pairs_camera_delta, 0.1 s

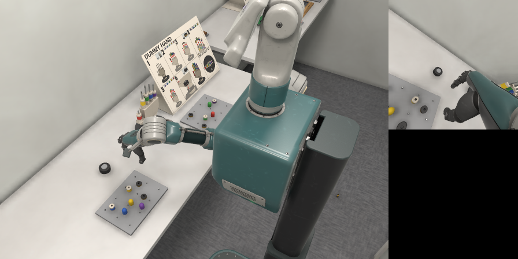R -209 97 1192, 0 69 73, -77 -46 44, 78, tips 15 19 125, 21 84 128, 4 140 114, -16 134 108, -35 118 92. Base. Camera 1809, 0 -70 -71

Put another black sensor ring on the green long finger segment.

position x=+1 y=+29 z=-1 rotation rx=-1.1 ry=+0.0 rz=+0.0 grip=+1 thumb thumb_x=+0 thumb_y=+0 thumb_z=+0 index index_x=+0 index_y=+1 index_z=+0 ring ring_x=+0 ring_y=+0 ring_z=+0 little little_x=+0 little_y=+0 little_z=+0 | base forward=+0 left=+0 turn_left=+0.0
